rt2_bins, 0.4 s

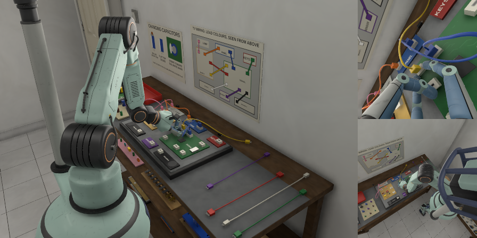R 455 292 58, 79 -1 -61, -61 -7 -79, 32, tips 0 28 102, 20 10 147, -20 10 146. Base. Camera -134 -715 758, 43 76 -49, 84 -53 -8

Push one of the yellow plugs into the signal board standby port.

0 128 128 134 128 128 128 207 128 128 128 124 129 127 131 129 127 128 128 128
